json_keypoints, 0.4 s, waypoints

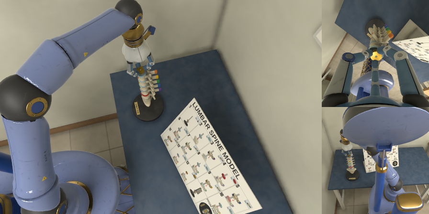R 410 381 337, 0 1 -100, 20 -98 0, 18, tips 0 -15 146, 19 2 146, -16 8 147. Base. Camera 389 -92 1001, 8 41 -91, 97 -25 -3
{"arm": {"points": [409.5, 380.4, 456.8, 405.7, 399.8, 336.9, 413.5, 362.1, 336.7], "thumb": [0.0, -15.5, 145.9], "index": [18.6, 2.0, 146.5], "middle": [-15.5, 8.1, 146.5]}, "base": [0.0, 0.0, 0.000]}

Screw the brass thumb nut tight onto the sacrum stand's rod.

{"arm": {"points": [410.1, 380.4, 455.5, 417.2, 388.9, 335.5, 403.1, 371.9, 335.5], "thumb": [0.0, -8.0, 142.8], "index": [4.0, 1.4, 140.9], "middle": [-4.3, 3.3, 140.5]}}
